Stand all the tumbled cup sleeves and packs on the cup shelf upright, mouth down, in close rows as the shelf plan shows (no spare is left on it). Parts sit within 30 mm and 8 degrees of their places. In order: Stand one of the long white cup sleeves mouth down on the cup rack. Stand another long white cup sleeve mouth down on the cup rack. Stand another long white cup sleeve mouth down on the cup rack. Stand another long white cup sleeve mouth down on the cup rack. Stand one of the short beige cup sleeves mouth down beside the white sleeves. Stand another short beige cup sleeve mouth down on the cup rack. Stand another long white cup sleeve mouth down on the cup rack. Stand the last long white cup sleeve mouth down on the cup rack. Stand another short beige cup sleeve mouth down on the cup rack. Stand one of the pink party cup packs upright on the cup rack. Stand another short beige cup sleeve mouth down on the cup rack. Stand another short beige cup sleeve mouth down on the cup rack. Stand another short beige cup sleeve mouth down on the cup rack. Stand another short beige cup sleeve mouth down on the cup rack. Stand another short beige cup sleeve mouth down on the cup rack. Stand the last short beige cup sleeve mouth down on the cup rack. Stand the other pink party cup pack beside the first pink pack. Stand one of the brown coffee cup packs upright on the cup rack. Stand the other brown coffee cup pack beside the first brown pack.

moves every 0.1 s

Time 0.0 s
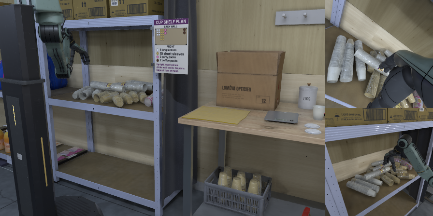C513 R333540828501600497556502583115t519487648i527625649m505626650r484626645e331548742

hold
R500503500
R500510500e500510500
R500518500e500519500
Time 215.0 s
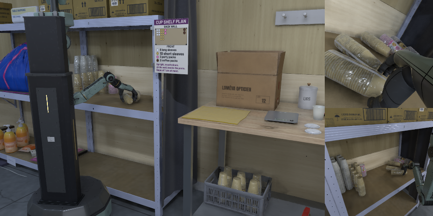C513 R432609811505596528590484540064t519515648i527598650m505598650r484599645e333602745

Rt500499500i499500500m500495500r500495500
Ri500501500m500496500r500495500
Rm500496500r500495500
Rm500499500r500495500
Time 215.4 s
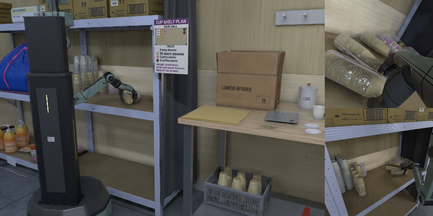C513 R432609811505596528590484540063t519514648i527598650m505593650r484593645e333602745

Rt501515499i500492499m500497499
Rt502531495i500483498m500493498
Rt503542490i500477496m500488497
hold
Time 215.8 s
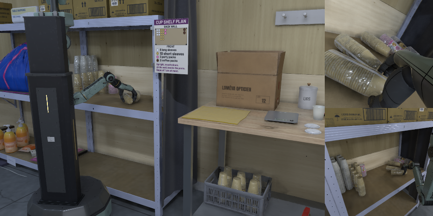C513 R432609811505596528590484540056t519519648i527596650m505593649r484591645e333602745

Rt503539490i499475496m500485497r500494499
Ri499474496
hold
Rt503540489r500495499
R500498500
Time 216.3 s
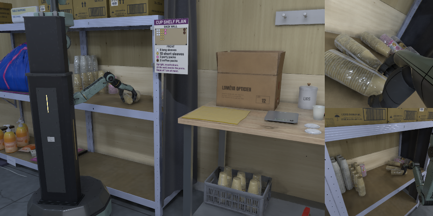C513 R432609811505596528590484540056t519519648i527595650m505592650r484589645e333602745

R500490499
R499481499
R496473501500497498500
R493469505500493497500
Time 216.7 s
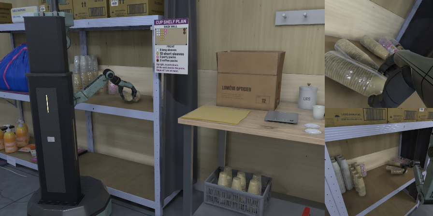C513 R432603810505596528590483541056t519519648i527595650m505592650r484588645e335602746

R488471511500489494500
R485478516500485492500
R485484516500485492500
R487488513500488493500
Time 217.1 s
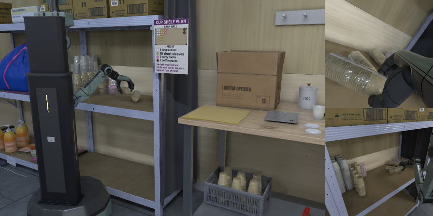C513 R425591817511595529576473559055t519519648i527595650m505591650r484587645e337602747

R492494507
R498498503501498500500
R500500501
hold
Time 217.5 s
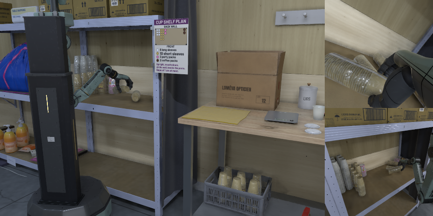C513 R423590819512595530572471563055t519519648i527595650m505591650r484587645e337602747

hold
hold
R491494511499494498500
R481488523498488495500
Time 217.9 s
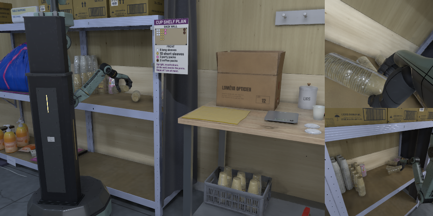C513 R420588822513595529567470568055t519519648i527595650m505591650r484587645e337602748

R476486528497484493500
R476486529496480491500
R476487530497476490500
R476488530497475490500t502540489
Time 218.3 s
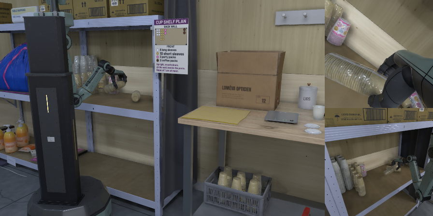C513 R409583835517594528537467587055t519519648i527595650m505591650r484587645e341601751

R475489529498475489500
R475490529499475489500
R474491529500476489500
R475491530500476488500
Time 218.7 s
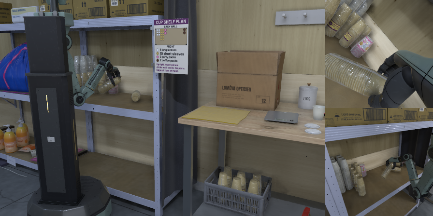C513 R397579847523591534497466594055t519519648i527595650m505591650r484587645e346600757

R475492530501475488500
R475492529502475488500
R474492528503476487500
R473492529504476487500
